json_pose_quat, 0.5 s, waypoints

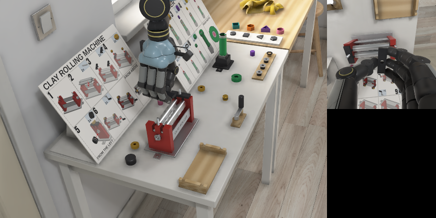R 790 -149 197, 2 4 -100, 54 84 5, 14, tips 0 -19 175, 30 19 178, 0 19 178, -30 18 178. Base. Camera 702 918 917, 7 -80 -59, -100 -2 -9
{"arm": {"position": [0.790, -0.149, 0.197], "rotation": [0.006, 0.283, 0.959, 0.022], "gripper": 0.014, "thumb": [0.000, -0.019, 0.175], "index": [0.030, 0.019, 0.178], "middle": [0.000, 0.019, 0.178], "ring": [-0.030, 0.018, 0.178]}, "base": [0.000, 0.000, 0.000]}

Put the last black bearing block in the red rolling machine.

{"arm": {"position": [0.810, -0.108, 0.163], "rotation": [0.009, 0.219, 0.975, 0.025], "gripper": 0.000, "thumb": [0.000, -0.001, 0.167], "index": [0.030, 0.008, 0.174], "middle": [0.000, 0.006, 0.173], "ring": [-0.030, 0.007, 0.174]}}
